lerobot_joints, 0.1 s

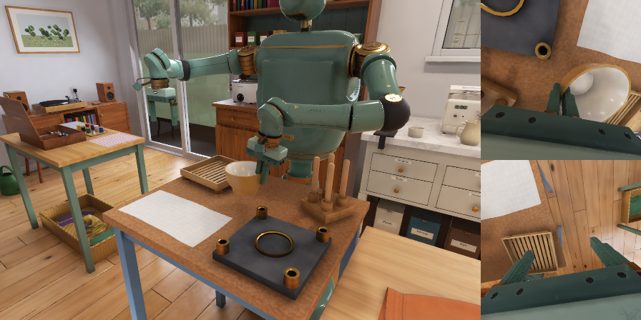R joints 69 69 -59 107 127 -124 79, 422 -383 1089, 0 0 -100, 0 -100 0, 110. L joints 70 28 -83 100 101 -95 100, 431 60 965, 0 -19 -98, 1 -98 19, 6. Torso joints 415. Base. Camera 1102 479 1334, -75 -55 -36, -59 81 -1
{"right_j1.pos": 68.6, "right_j2.pos": 68.9, "right_j3.pos": -58.6, "right_j4.pos": 107.4, "right_j5.pos": 127.1, "right_j6.pos": -124.2, "right_j7.pos": 78.8, "right_grip.pos": 100, "left_j1.pos": 70.1, "left_j2.pos": 27.9, "left_j3.pos": -82.7, "left_j4.pos": 100.1, "left_j5.pos": 100.8, "left_j6.pos": -95.0, "left_j7.pos": 100.0, "left_grip.pos": 6, "t1.pos": 414.9, "forward.pos": 0.0, "left.pos": 0.0, "turn_left.pos": 0.0}

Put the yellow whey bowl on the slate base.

{"right_j1.pos": 68.6, "right_j2.pos": 68.9, "right_j3.pos": -58.6, "right_j4.pos": 107.5, "right_j5.pos": 127.1, "right_j6.pos": -124.2, "right_j7.pos": 78.9, "right_grip.pos": 100, "left_j1.pos": 71.9, "left_j2.pos": 30.6, "left_j3.pos": -81.3, "left_j4.pos": 99.4, "left_j5.pos": 104.3, "left_j6.pos": -96.1, "left_j7.pos": 96.9, "left_grip.pos": 0, "t1.pos": 414.9, "forward.pos": 0.1, "left.pos": 0.1, "turn_left.pos": 0.0}
